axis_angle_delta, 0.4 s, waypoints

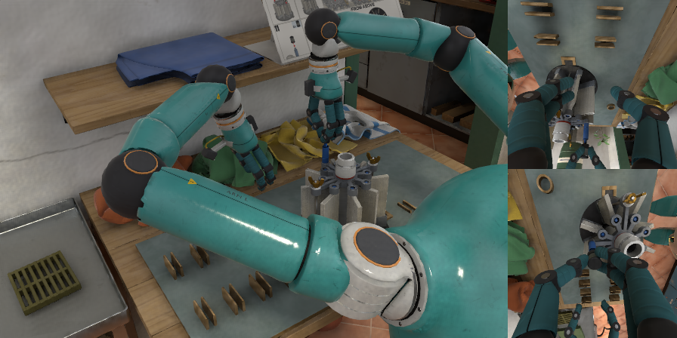R 481 -16 251, -5 0 -100, -100 0 5, 6, tips 0 -12 145, 12 11 147, -12 10 146. L 490 161 207, 0 -30 -95, 100 -1 1, 53, tips 0 36 145, 12 -35 147, -12 -35 147. Base. Camera -257 574 753, 74 -41 -53, -51 -86 -6

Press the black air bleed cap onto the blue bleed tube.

right position: 0.0 0.0 -0.5; gripper: 0.0; thumb: 0.0 1.5 -0.7; index: 0.0 -1.3 -0.5; middle: 0.0 -1.0 -0.4
left position: 0.0 -0.1 0.0; gripper: 5.4; thumb: 0.0 0.0 0.0; index: 0.0 0.0 0.0; middle: 0.0 0.0 0.0
base: 0.0 0.0 0.0
